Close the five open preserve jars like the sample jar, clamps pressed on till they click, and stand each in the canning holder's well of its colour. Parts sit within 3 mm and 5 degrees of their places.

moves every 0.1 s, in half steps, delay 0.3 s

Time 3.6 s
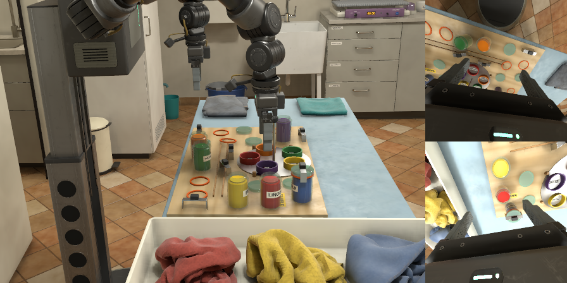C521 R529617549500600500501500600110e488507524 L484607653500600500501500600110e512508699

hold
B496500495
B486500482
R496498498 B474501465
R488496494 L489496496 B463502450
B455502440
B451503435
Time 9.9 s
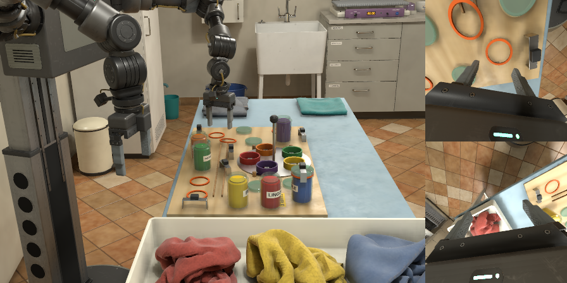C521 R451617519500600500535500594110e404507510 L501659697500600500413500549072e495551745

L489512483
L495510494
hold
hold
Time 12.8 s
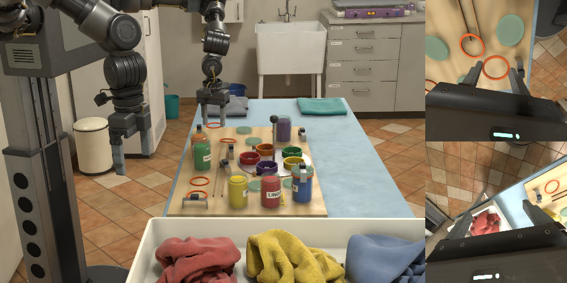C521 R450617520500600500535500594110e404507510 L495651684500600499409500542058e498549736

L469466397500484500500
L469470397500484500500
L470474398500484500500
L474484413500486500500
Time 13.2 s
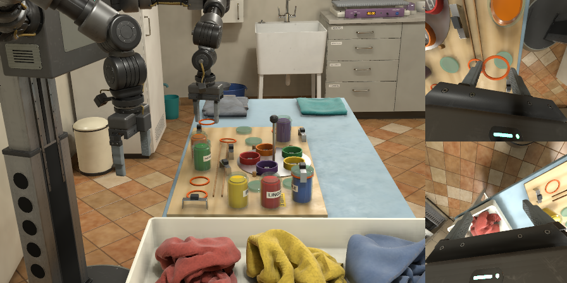C521 R451617519500600500535500594110e404507510 L489642663500600500405500532058e502544718

L481496431500490500500
L488508456500494500500
L494512477499496498500
L499510493
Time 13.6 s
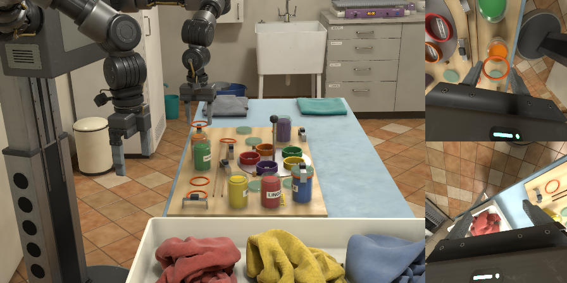C521 R450617519500600500535500594110e404507510 L484638644500600500402500522058e501543698

hold
hold
hold
L500508500
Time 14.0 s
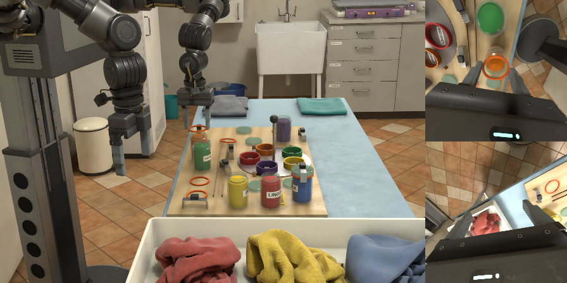C521 R451617519500600500535500594110e404507510 L483640640501600500402501519058e500544691

L501516502e499504496
L501522502
L501524502
L500520500
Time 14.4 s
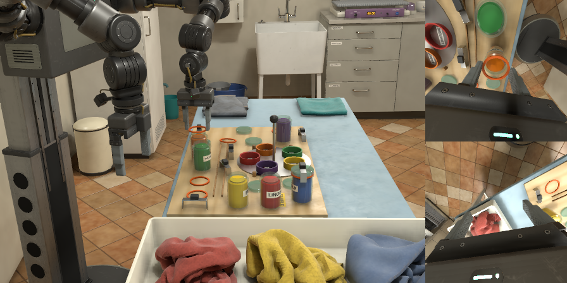C521 R450617519500600500535500594110e404507510 L483641640501600500402501519058e500545691

L500514500500500500514
hold
hold
L500502500
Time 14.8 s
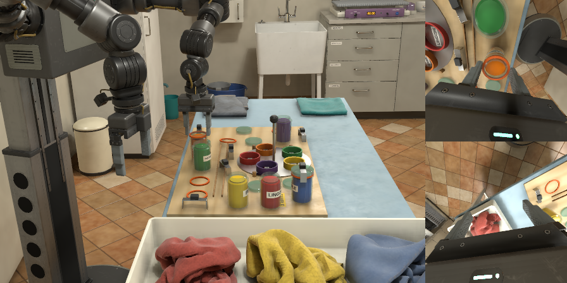C521 R451617519500600500535500594110e403507510 L483645640500600500402500519058e500547691

L500500500
L500490500
L500480503
L499472511
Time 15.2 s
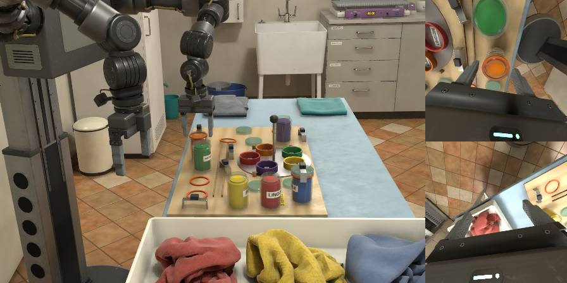C521 R451617519500600500535500594110e403507510 L483646640500600500402500519072e500548691

L500470523498498501500
L502484544500496503500
L504504566501496502500
L503526584500494500500
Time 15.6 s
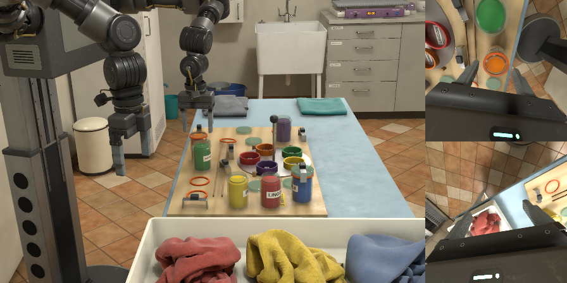C521 R451617519500600500535500594110e403507510 L483642641501600500402501519072e500546692

L504538592500494500500
L504550592500494500500
L504554582500494500500
L501554558500494500500
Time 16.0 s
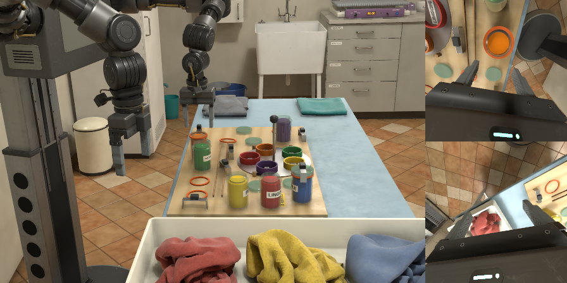C521 R451617519500600500535500594110e403507510 L484643655500600500401500516072e502545703

L500550536
L500540516
L501526507
L501512502
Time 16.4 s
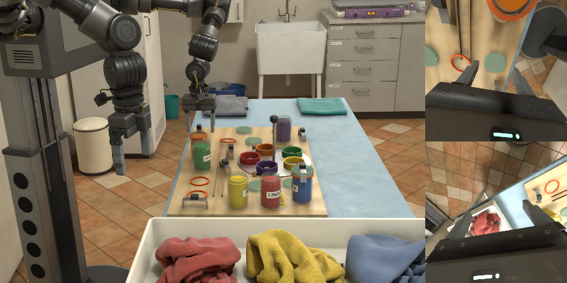C521 R451617519500600500535500594110e403507510 L484654669500600500401500512072e501553718

hold
hold
hold
L502508499
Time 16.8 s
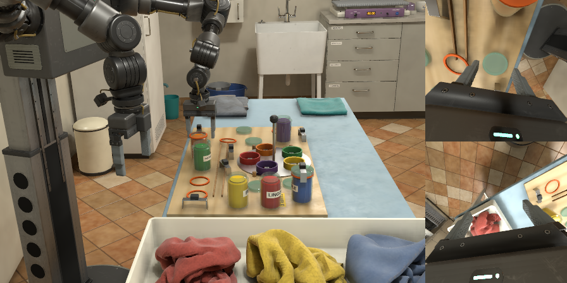C521 R451617519500600500535500594110e403507510 L485659671500600500401500512072e500557720

L502516499500498500500
L502522499e498508491
L500524500e498508491
L500520500e497512500
L498512501e497512500
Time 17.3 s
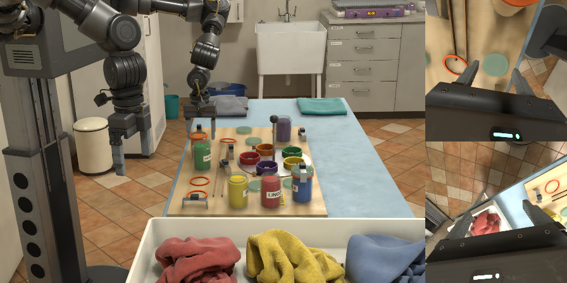C521 R451617519500600500535500594110e403507510 L485660670500600500401500511072e500559720

L500504500
hold
hold
L500500500500500500480
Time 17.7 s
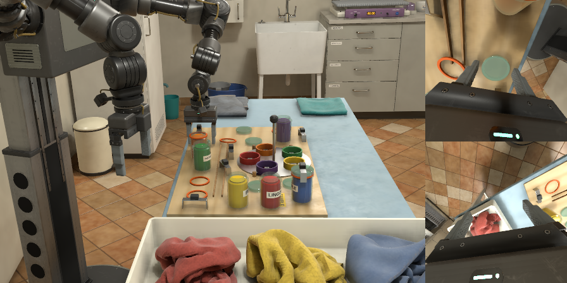C521 R451617519500600500535500594110e404507510 L485664670500600500401500511072e500561719

hold
hold
hold
L500498500
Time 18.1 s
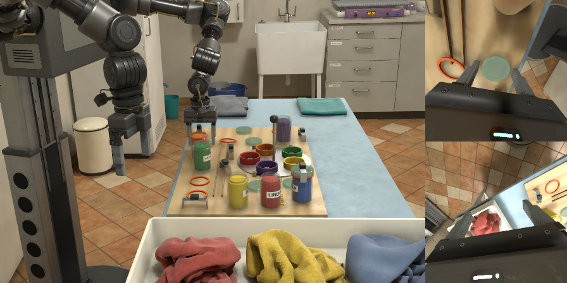C521 R451617519500600500535500594110e404507510 L485664670500600500401500511064e500561719

L500490500
L500476500500500500490
L500454497
L500436490
L498418476500498500500
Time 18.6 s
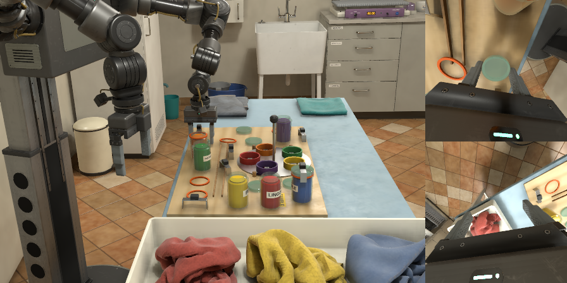C521 R451617519500600500535500594110e404507510 L485664670500600500401500511059e500560719

L496412460
L496420437
L495436420503498500500
L494454410e500464413
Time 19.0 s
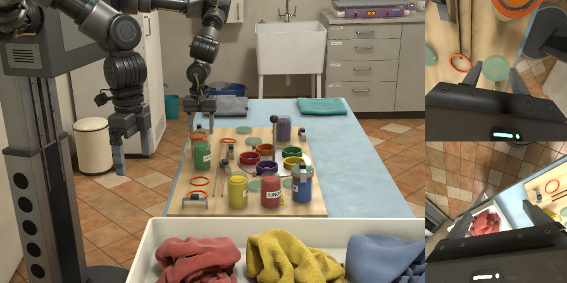C521 R451617519500600500535500594110e404507510 L485652668500600499401500511058e501552719

L494470410500496500500e494476410
L496488418
L497504438
L498510463
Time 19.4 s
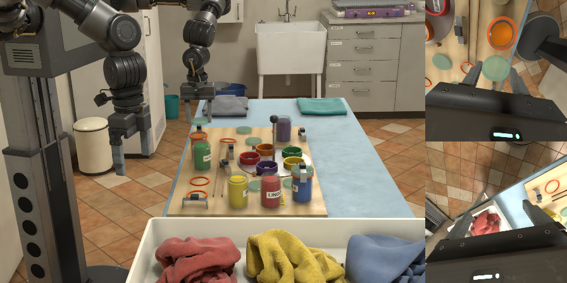C521 R450617519500600500535500594110e404507510 L484639654500600501400500509058e502543705

L499516483
hold
hold
hold
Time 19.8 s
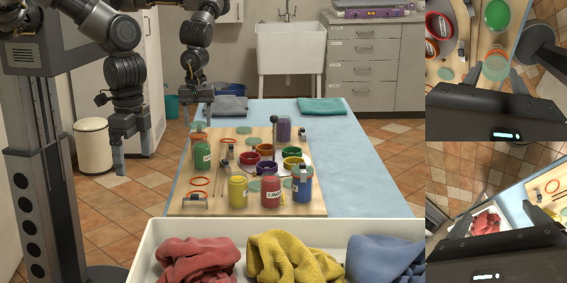C521 R451617519500600500535500594110e404507510 L483638641500600500400500508058e500543692

hold
L498506501
L498512501
L498518501
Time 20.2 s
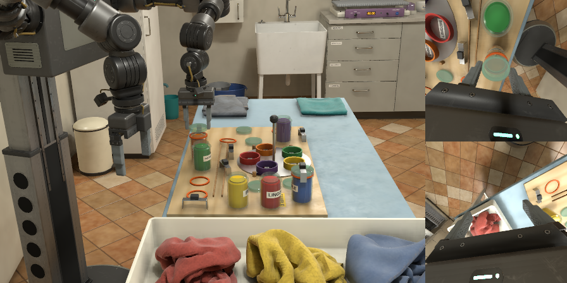C521 R451617519500600500535500594110e404507510 L483639640500600500400500508058e500544692

L500518500
L500516500
L500512500500500500514
hold
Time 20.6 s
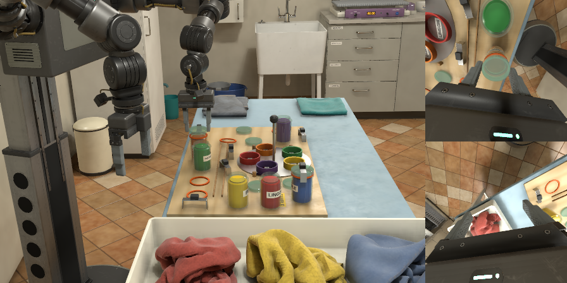C521 R451617519500600500535500594110e404507510 L483642640500600500400500508058e500545691

hold
hold
hold
hold
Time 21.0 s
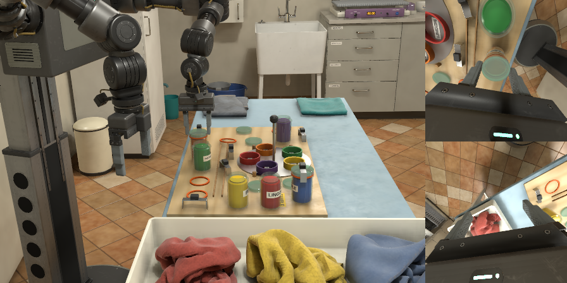C521 R451617519500600500535500594110e404507510 L483644640500600500400500508066e500547691

hold
L498488501
L500478503
L501472517
L500474538
L498486568500498500500
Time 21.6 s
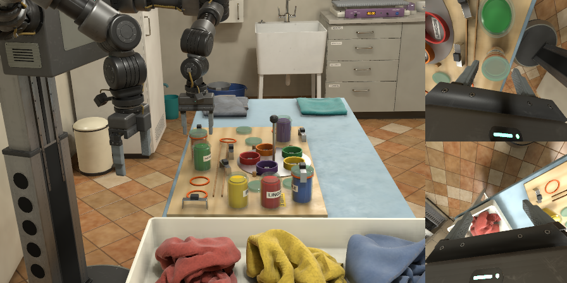C521 R451617519500600500535500594110e404507510 L483643640500600500400500508072e500547691

L497500592500498500460
L495512606500496500460
L495516612500496500460
L494520615501496502471e495506606
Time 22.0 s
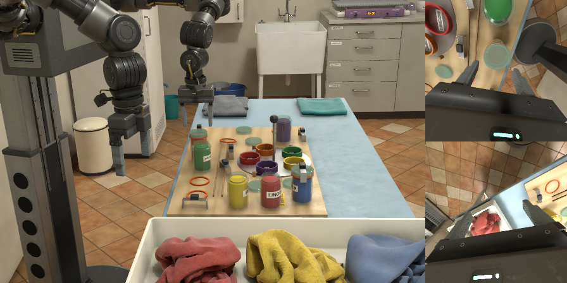C521 R450617519500600500535500594110e404507510 L483639647500600500400500508072e501543698

L495524612501496502500
L495528609
L496530603500498500500
L497532587500498500500
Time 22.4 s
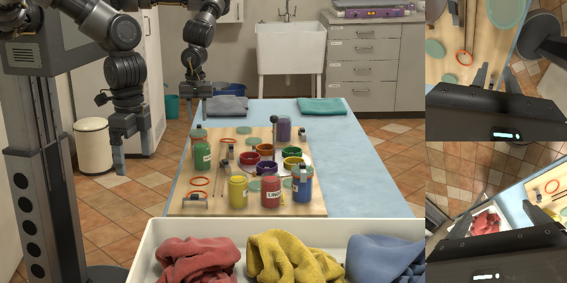C521 R451617519500600500535500594110e404507510 L482642669500600500400500505028e502545719

L498534568
L501530540
L499522518
L499512506
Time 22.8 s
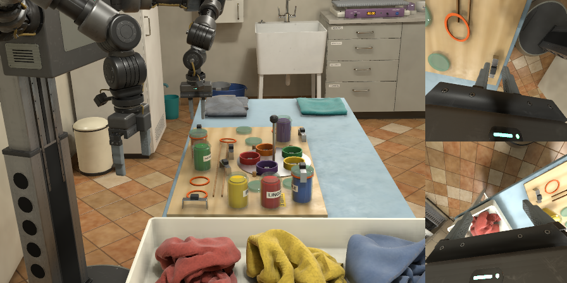C521 R451617519500600500535500594110e404507510 L481648689500600500400500503028e497549740

hold
hold
hold
L503508500
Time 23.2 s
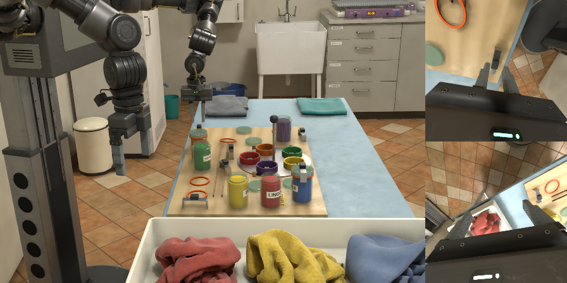C521 R451617519500600500535500594110e404507510 L481652695500600500400500503028e495552746

L504516499
L503524500
L502524499
L500520500
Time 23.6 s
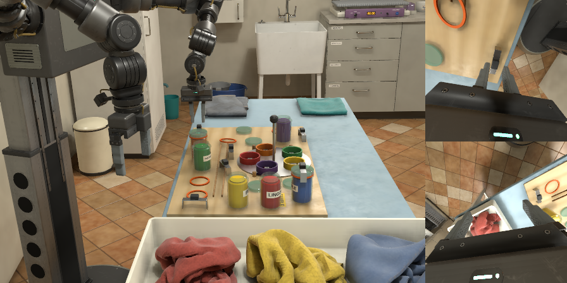C521 R451617519500600500535500594110e404507510 L482653695500600500400500503028e495552746

L500512500
hold
hold
hold
